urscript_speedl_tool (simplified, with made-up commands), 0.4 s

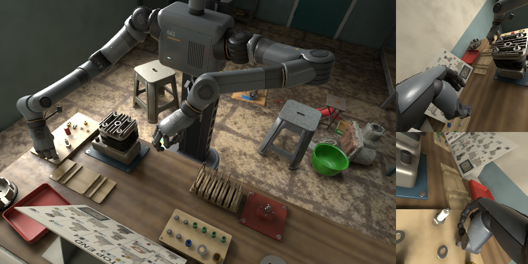R -528 833 607, 0 100 0, 42 0 -91, 3, tips 17 32 107, 25 59 109, 6 44 69, -13 41 61. L -40 589 508, 0 100 0, 87 0 50, 47, tips 17 -15 124, 26 -78 125, 6 -78 125, -13 -40 66. Base. Camera 832, 7 72 69, 100 -9 0

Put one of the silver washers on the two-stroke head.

right: speedl(in_tool([0.000, 0.001, -0.018, 0.00, 0.00, 0.00]), a=5)
right: rq_move(254)
right: set_thumb([0.000, 0.000, 0.000])
right: set_index([0.000, 0.000, 0.000])
right: set_middle([0.000, 0.000, -0.005])
right: set_ring([0.000, 0.003, -0.002])
left: speedl(in_tool([0.000, 0.000, 0.000, 0.00, 0.00, 0.00]), a=5)
left: rq_move(129)
left: set_thumb([0.000, 0.000, 0.000])
left: set_index([0.000, 0.000, 0.000])
left: set_middle([0.000, 0.000, 0.000])
left: set_ring([0.000, 0.000, 0.000])
set_base([0.000, 0.000, 0.000])
